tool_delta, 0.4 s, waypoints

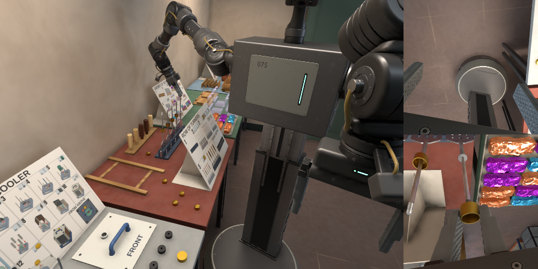R -115 470 1396, 47 88 0, 1 0 100, 22. L 215 282 260, 0 100 0, -83 0 56, 110. Camera 747, 2 47 88, 100 -3 0

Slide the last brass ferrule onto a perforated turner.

R524499547500500500478 L500500500
